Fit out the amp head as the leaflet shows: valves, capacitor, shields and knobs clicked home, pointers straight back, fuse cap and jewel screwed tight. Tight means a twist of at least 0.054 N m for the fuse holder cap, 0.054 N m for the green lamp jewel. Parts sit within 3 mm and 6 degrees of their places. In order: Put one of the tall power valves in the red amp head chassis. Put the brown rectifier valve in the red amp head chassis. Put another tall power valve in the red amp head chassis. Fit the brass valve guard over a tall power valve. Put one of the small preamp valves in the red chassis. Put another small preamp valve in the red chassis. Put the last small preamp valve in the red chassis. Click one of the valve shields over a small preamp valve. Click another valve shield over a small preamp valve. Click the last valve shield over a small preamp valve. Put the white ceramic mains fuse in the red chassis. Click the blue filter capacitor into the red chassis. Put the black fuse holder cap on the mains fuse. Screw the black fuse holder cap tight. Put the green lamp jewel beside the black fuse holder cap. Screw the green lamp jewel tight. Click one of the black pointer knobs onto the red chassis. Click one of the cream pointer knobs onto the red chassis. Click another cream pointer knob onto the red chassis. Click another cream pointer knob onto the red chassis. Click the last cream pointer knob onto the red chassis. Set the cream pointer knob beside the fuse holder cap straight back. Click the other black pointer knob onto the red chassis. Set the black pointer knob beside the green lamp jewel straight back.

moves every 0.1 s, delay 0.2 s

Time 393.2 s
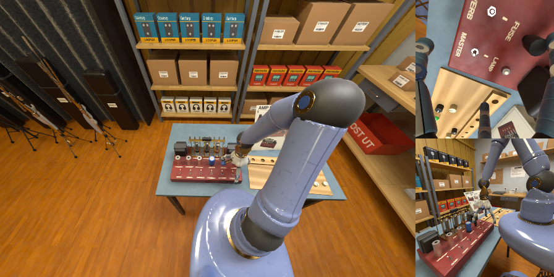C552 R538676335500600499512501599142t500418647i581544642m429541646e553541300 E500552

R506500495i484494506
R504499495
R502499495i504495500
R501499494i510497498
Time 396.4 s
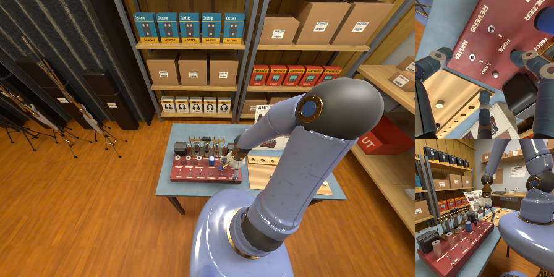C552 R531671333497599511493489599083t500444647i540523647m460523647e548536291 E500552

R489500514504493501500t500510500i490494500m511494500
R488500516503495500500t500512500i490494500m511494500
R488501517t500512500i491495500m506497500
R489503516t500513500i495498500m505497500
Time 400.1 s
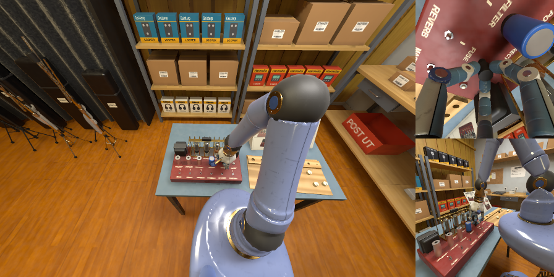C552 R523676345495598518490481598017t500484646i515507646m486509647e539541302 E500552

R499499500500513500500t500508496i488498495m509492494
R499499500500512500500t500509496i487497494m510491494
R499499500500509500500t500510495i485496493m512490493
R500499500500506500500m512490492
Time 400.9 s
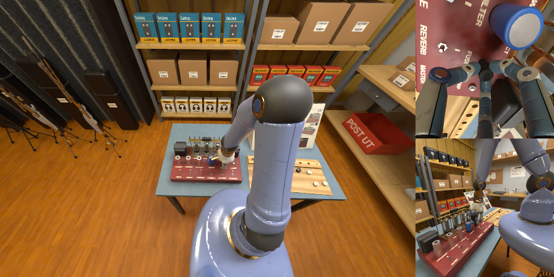C552 R523676345501598518518482597016t500485646i515507646m487509646e532540301 E500552

hold
hold
hold
hold
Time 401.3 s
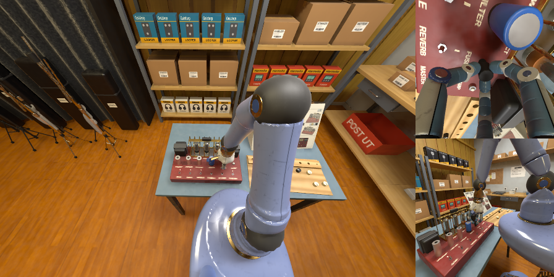C552 R523677345501598519519481596016t500485646i515508646m486508646e532540301 E500552

R500498500500503500500
R500497500500505500500
R500498500500506500500
R500498500500506500500
hold
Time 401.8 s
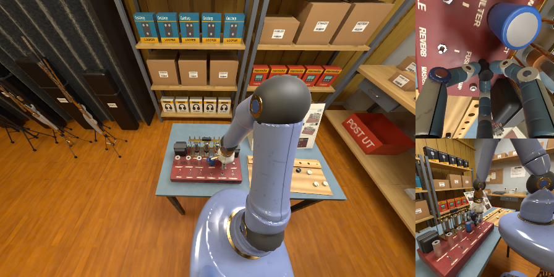C552 R523676345502598518522482596016t500485646i515508646m486508646e531540301 E500552

Ri483498492
R500500500500500500500
hold
hold
hold
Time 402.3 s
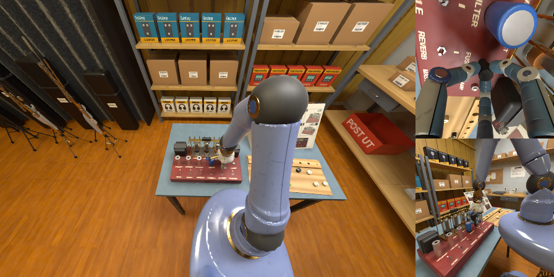C552 R523677345503598518526482595016t500485646i515507646m486509646e530541301 E500552

Ri483499493m511488493
R500499500t500506497i490498495m508492495
R500497500t500501499i497500499m502498499
R500496500t500499500i501500500m499500500
R500496500t500499500i501501500m499501500
R501496499t500499500i501501500m499501500
R501494499t500498499i502502499m499501499
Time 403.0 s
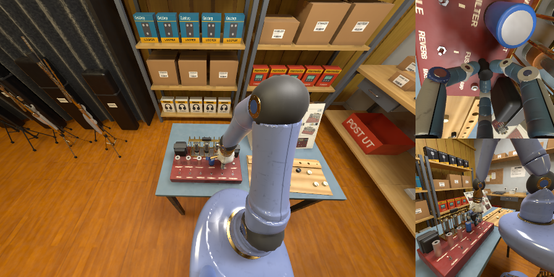C552 R523676345503598518526482595019t500483646i516507646m485509647e531540301 E500552

R500490500t500494500i505504500m494503500
R500482500t500493500i505504500m494503500
R504476499m495502500
R516474495
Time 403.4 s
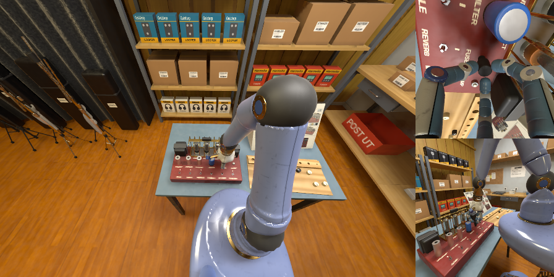C552 R523673345503598518526482595025t500480646i519509646m483511647e532539298 E500552

R529478491498500500500i500501500
R541486488
R549494487497500500500
R552497486497500500500
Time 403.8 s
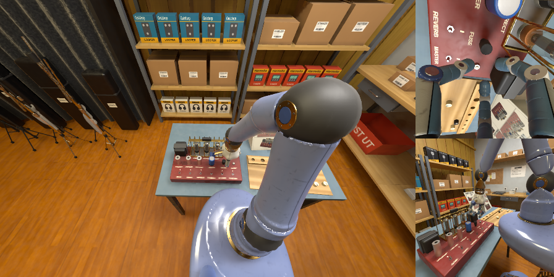C552 R529663343503598518526482595035t500475646i523512646m478513647e538534287 E500552

R551498485497500500500
R552499485496500500500
R552500485496500500500
R552500485496500500500
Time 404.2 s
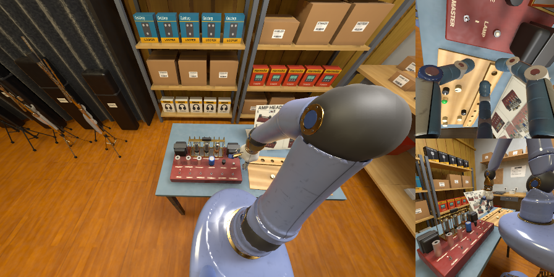C552 R550661337502599514527486595035t500475646i522513646m478513647e545533280 E500552

R552499485496500499500
R552500486496500499500
R552502486496500500500
R552505485496500500500
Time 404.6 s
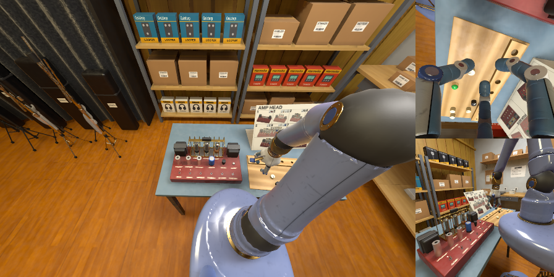C552 R572661330501600509527491596035t500475646i522513646m478513647e552533280 E500552

R550508485496500499500e529509504
R550512486497500499500
R547517487497500499500
R539525489497500499500
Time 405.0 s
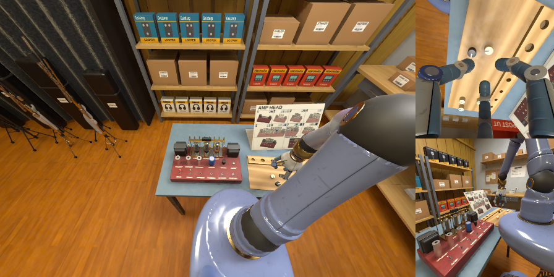C552 R594663324500600504527496596035t500475646i522513646m478513647e563537281 E500552

R530529492
R518528496499500499500
R508522498
R502512500
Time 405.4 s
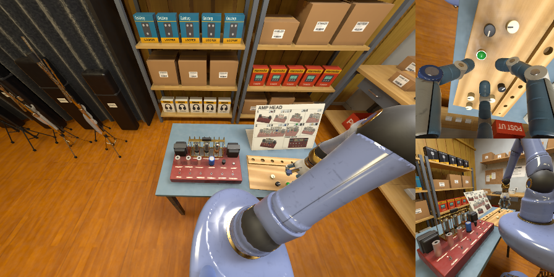C552 R610673319499600501527500596035t500475646i522513646m478513647e577544285 E500552

hold
hold
hold
hold
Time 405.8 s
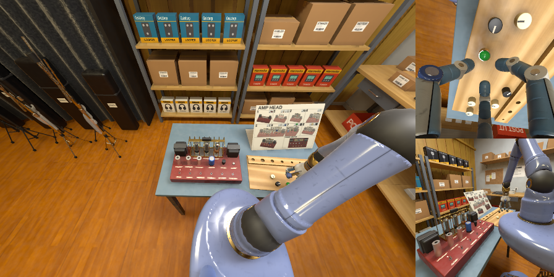C552 R613679318500600500527500596035t500475646i522513646m478513647e581547287 E500552

R499500500499500500500e508502490
Re515504480
Re519505476
Re520507475
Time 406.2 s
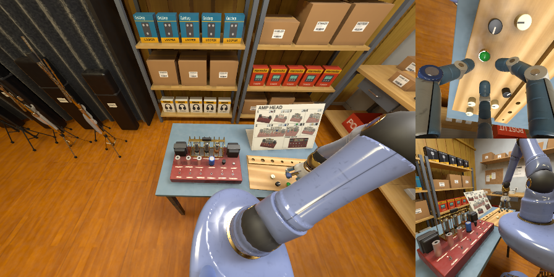C552 R612679318500600499527501596035t500475646i522513646m478513647e582547286 E500552

R500500500e521509473
Re522513471
Re523516470
R500501499e525520468
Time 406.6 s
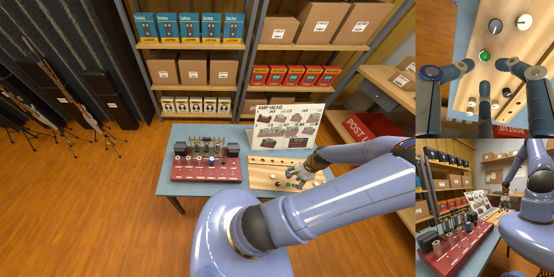C552 R612679318500600499527501596035t500475646i522513646m478513647e590551275 E500552

Re527526465
Re527531465
Re519525475
R500500501
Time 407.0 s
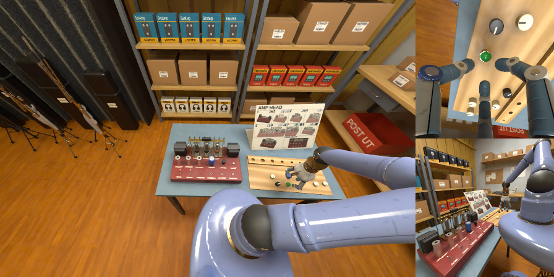C552 R612679318500600499526501596035t500475646i522513646m478513647e601559262 E500552

hold
hold
R500500499
R500503499
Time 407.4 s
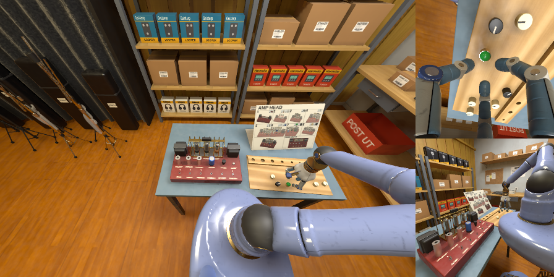C552 R613679318500600500527500596035t500475646i522513646m478513647e606565255 E500552

R500512500
R499522501500499500500
R500527501e512517506
R500526500e511517506
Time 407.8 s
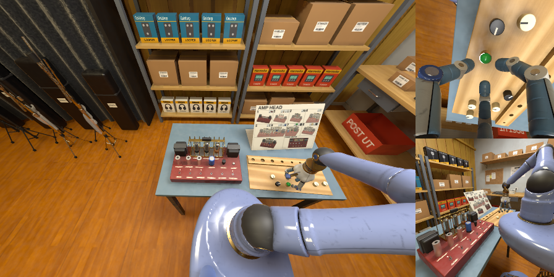C552 R613682318500600500526500596035t500475646i522513646m478513647e606566256 E500552

R500520500
R500514500
R500507500
R500502500
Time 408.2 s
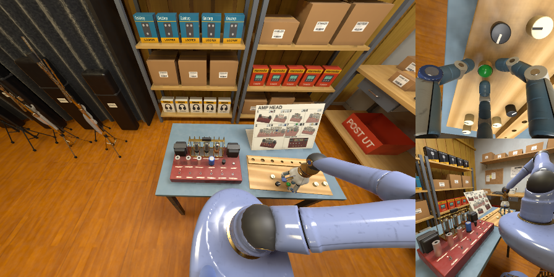C552 R612692319500600500526501597035t500475646i522513646m478513647e611573260 E500552

hold
hold
Rt500503500i497498500m503498500
Rt500504500i496498500m504497500
Ri496498500m504497500
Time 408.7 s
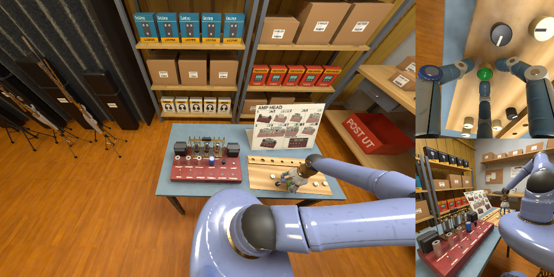C552 R612693319500600500526500597035t500475646i522513646m478513647e611574260 E500552

Rt500504500i496498500m505497500
Rt500504500i496498500m505498500
Rt500504501i496498500m505498500
Rt500504501i496497500m502499500
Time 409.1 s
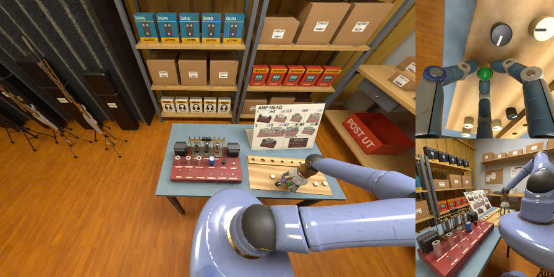C552 R612693319500600500526500597023t500480646i517510646m483509647e611574260 E500552

Rt500502499i496498498m504497498
Rt500506496i491495495m510494494
Rt500508495i489494493m512493493
Rt500507496i492495495m510495495
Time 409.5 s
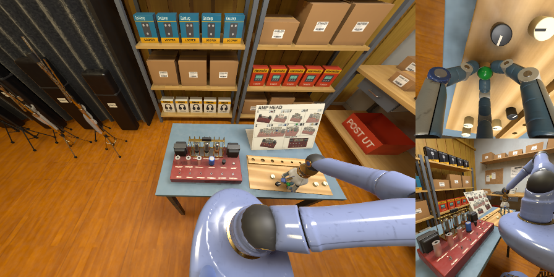C552 R612693319500600500526500597020t500482647i516509647m485509647e611574260 E500552

Ri492495496
hold
Ri491494496
Rt500507497
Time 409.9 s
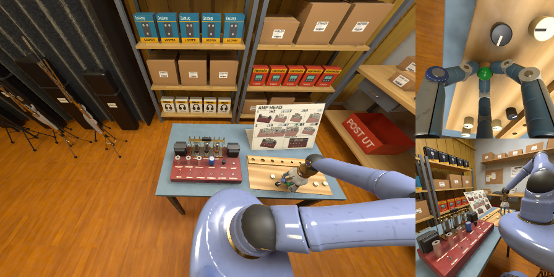C552 R612693319500600500526500597018t500482646i515509646m486508646e611574260 E500552

R500496500i490494495m510494495
R499486500500499500500
R497475501500498500500t500508497
R491464503500497500500i489493494m511494494e486479490
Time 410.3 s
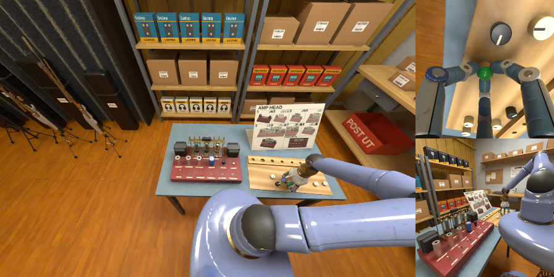C552 R612692319500600500526500597018t500482646i515509646m486508646e611573260 E500552

R483460506500495501500t500510496i488492493m513493493e484477491
R473462509500494501500e483477497
R464467513500493501500e483479504
R457475516500493500500e485482510
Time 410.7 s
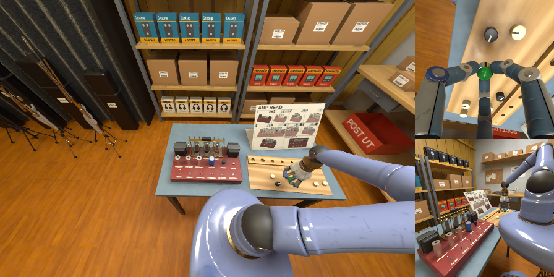C552 R607677320500600500520500598018t500482646i515509646m486508646e605565257 E500552

R454483517500492500500e488487516
R452489517500492501500e491490521
R451493518500492501500e493493525
R450497518500491501500
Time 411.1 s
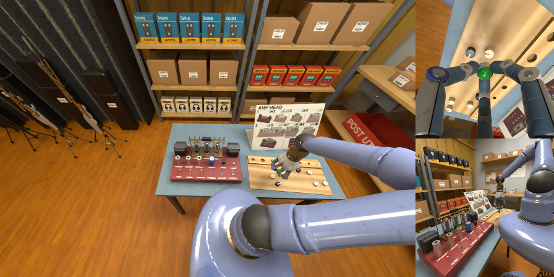C552 R589667327501600500509500600018t500482646i515509646m486508646e598556261 E500552

R449499518500491501500
R450501518500492501500e492500534
R451502518500492501500e492503536
R450503518500493501500e490504538
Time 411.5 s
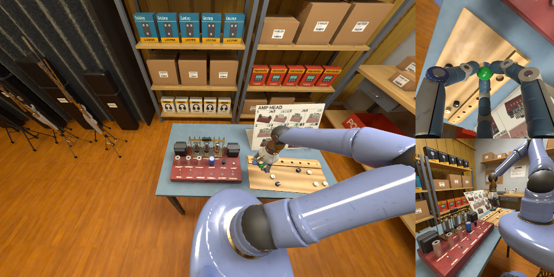C552 R568666334501600500497500600018t500482646i515509646m486508646e594553274 E500552

R451505518501493501500e488505539
R455509516501494501500e487508539
R462512513500495501500
R476515509
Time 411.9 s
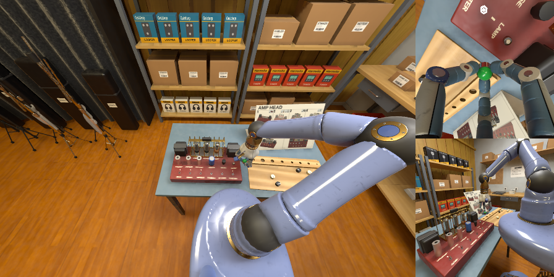C552 R547668342500600500486500599018t500482646i515509646m486508646e589555291 E500552

R487515505
R495508501501499501500
hold
hold
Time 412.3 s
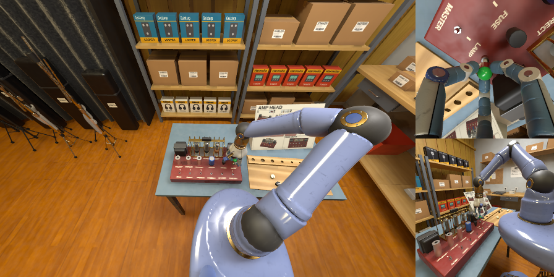C552 R538674345500600500483500598018t500482646i515509646m486508646e585559303 E500552

R501500500
Rt500510495i488492494m512493494
hold
hold
hold
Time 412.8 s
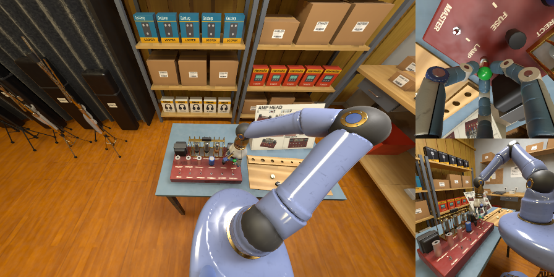C552 R538674345499600500482499598018t500482646i515509646m486508646e585559303 E500552

hold
R500500500
R500502500500501499500
R500504500499502499500
R500505500499502499500
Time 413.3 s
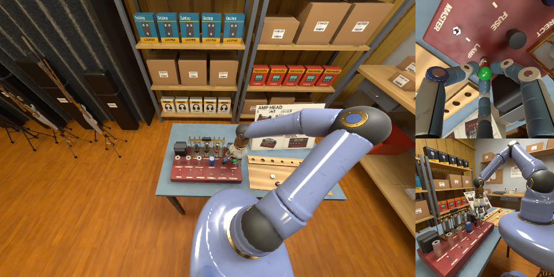C552 R538674345499600500482499598018t500483646i515509646m486508646e585559304 E500552

R500505500
R500505500500501500500
R500505500
R500505500
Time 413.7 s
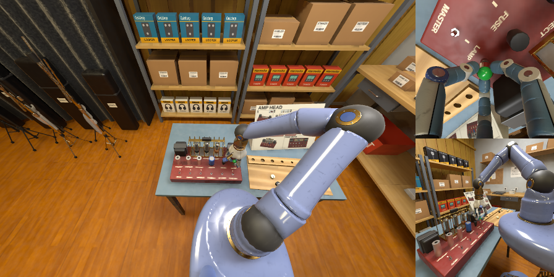C552 R538676345500600499484501599018t500483646i515509646m486508646e584560306 E500552

R500506500
R500506500
R500505500
R500505500
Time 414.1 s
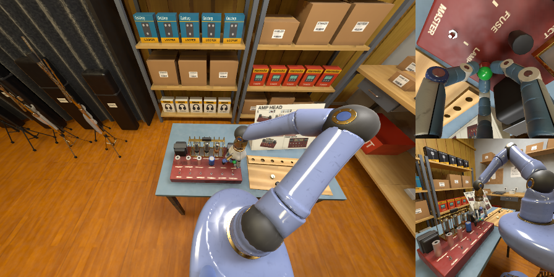C552 R538679345500600499485501599018t500483646i515509646m486508646e584561307 E500552

R500505500
R500499500
R500498500
hold
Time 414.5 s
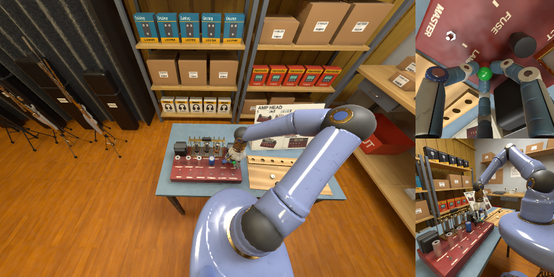C552 R538680345500600500485500599018t500482645i515509646m486507646e584562309 E500552

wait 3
R500499500
R500499500500504500500
R500499500500510500500
R500500500500513500500
R500500500500513500500
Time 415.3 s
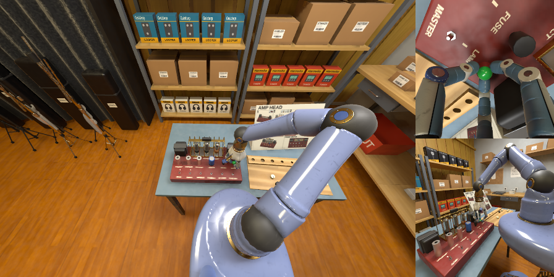C552 R538680345500600499487501599018t500482646i515508646m486508646e583562308 E500552

R500500500500512500500
R500501500500512500500
R500501500500509500500
hold
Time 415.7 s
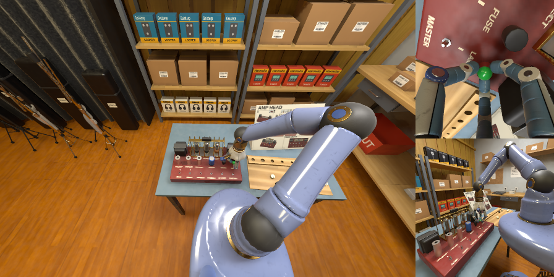C552 R538680345500600499506501600018t500482646i515508646m486508646e581560308 E500552

hold
R500500500t500509496i490493494m510495495
Rt500504498i496497498m504498498
Rt500499500i501500500m499500500
Rt500499500i501500500m499500500
Rt500498500i501501500m499501500
Rt500498500i502501500m498501500
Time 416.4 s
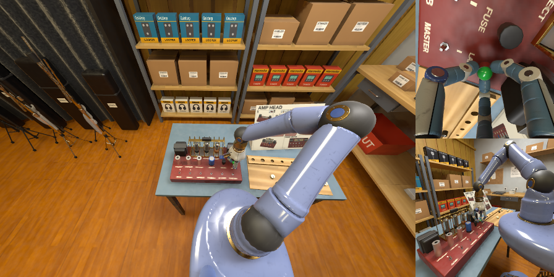C552 R538680345500600499514501599021t500481646i517509646m485508646e580559308 E500552

Rt500498500i502501500m498501500
Ri502501500m498501500
Rm497502500
R500499500t500499500i501501500
R500498500
R500493499t500499501m499501500
R500489499
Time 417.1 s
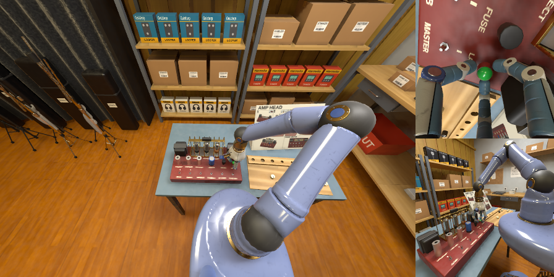C552 R538680345500600499513501599028t500478646i519511646m481511646e580559308 E500552

R501487496500501500500
R501488492500503500500
R501492493
hold
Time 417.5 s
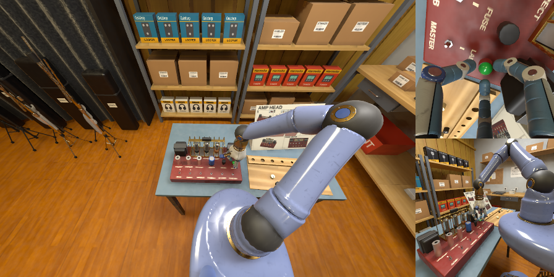C552 R538676344500600499514500599029t500477647i520511646m480511646e580557305 E500552

hold
hold
hold
R505500497500502500500t500496500i504503500m496502500
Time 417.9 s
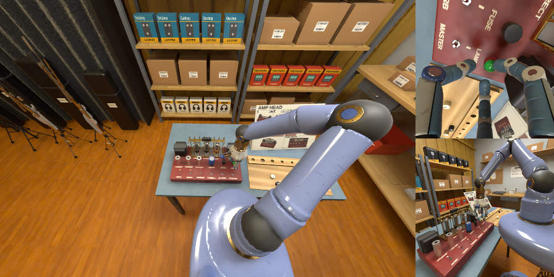C552 R538674343500600500516500599029t500477647i520511646m480511646e580554303 E500552

R509500494500504500500t500490500i509505500m491505500
R511499492500504500500t500485500i513508500m487507500
R510500493500504500500t500483500i515509500m485509500
R510500494500504500500t500483500i516509500m484509500
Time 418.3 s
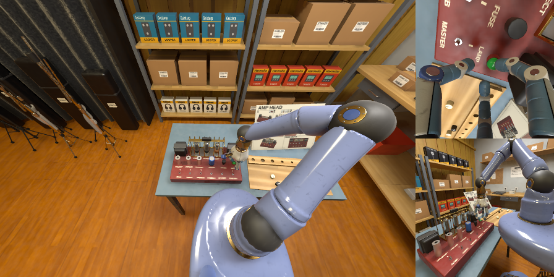C552 R540674341500600500519500598038t500473647i523513646m477513646e580554301 E500552

R510500494500504500500t500483500i516509500m484509500e506499491
R511500494500504500500t500483500i516509500m484509500
R511500495500504500500t500483500i516509500m484509500
R510500496t500483500i516509500m484509500
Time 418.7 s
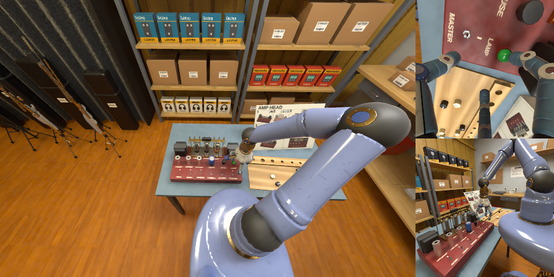C552 R544674339500600500525500597081t500451647i542524647m458524647e582552297 E500552

R510500497t500482500i516509500m484509500
R510500498t500487500i514508499m486508499
R510499498t500492500
R510499499t500494499i504502500
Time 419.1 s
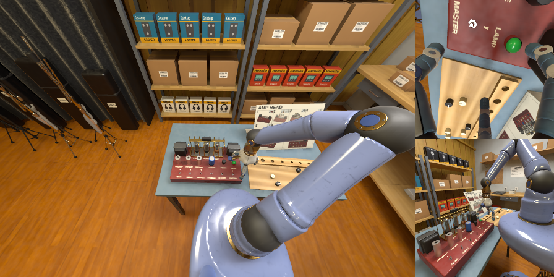C552 R549674337500600500528500596128t500428647i562536647m438536647e583552294 E500552

R510500499t500497499m499501500
R508503499
R505505499
R503509499
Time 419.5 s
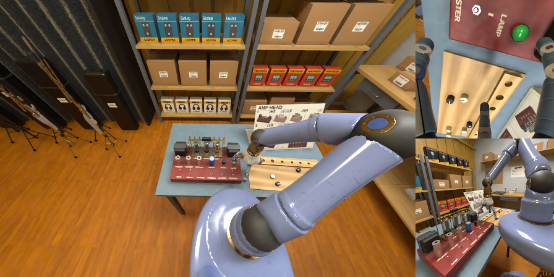C552 R553674336500600500528500596142t500418647i572541646m429541646e585552291 E500552

R502512498
R501511499
R501508499
hold
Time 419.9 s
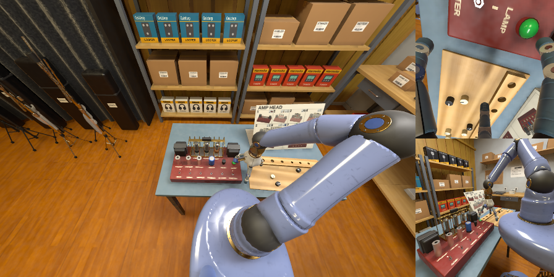C552 R555678336500600500528500596142t500418646i571541647m429541646e586553293 E500552

R500501500
R500500500
hold
hold
R500500498e503501498
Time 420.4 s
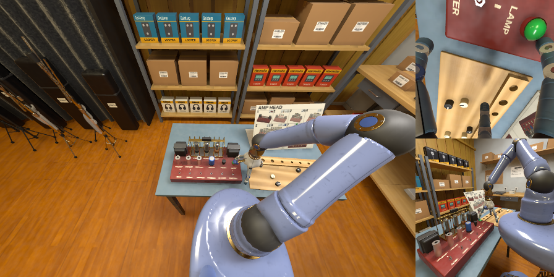C552 R555680335500600500528500596142t500418646i571541647m429541646e586554295 E500552

R499499495
R499499494
R499499494
R499500494
R499500494
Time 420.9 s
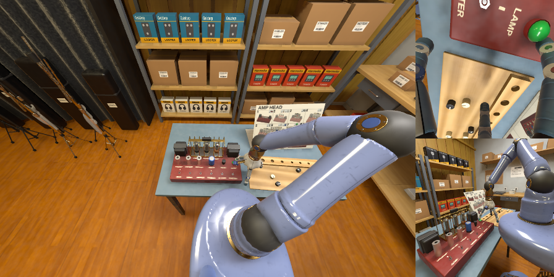C552 R555680334500600500528500596142t500418646i571541647m429541646e586554294 E500552

R500499494
R500499493i500495500
R499499493
R498499493i502495500
